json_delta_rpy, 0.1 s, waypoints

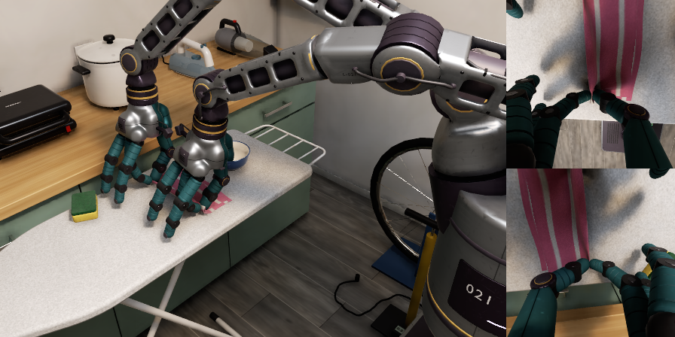R 372 -907 913, 11 5 -99, 99 -2 11, 0, tips 0 -17 230, 37 124 232, 0 9 232, -37 125 232. L 358 -698 915, 10 -16 -98, -99 3 -11, 0, tips 0 18 232, 37 -124 233, 0 -10 232, -37 -124 232. Camera 963 127 1709, -58 -59 -56, -70 71 -2

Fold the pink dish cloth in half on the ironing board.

{"right": {"position": {"x": -0.3, "y": -0.7, "z": 0.7}, "rotation": {"roll": 0.0, "pitch": 0.2, "yaw": 0.0}, "thumb": {"thumb_x": 0.0, "thumb_y": 20.7, "thumb_z": -9.3}, "index": {"index_x": 0.0, "index_y": 0.9, "index_z": -0.1}, "middle": {"middle_x": 0.0, "middle_y": -32.0, "middle_z": -17.2}, "ring": {"ring_x": 0.0, "ring_y": -0.4, "ring_z": 0.2}}, "left": {"position": {"x": 0.5, "y": -0.4, "z": -1.8}, "thumb": {"thumb_x": 0.0, "thumb_y": -13.2, "thumb_z": -5.3}, "index": {"index_x": 0.0, "index_y": 0.1, "index_z": 0.1}, "middle": {"middle_x": 0.0, "middle_y": 13.8, "middle_z": -5.2}, "ring": {"ring_x": 0.0, "ring_y": -0.4, "ring_z": 0.0}}}
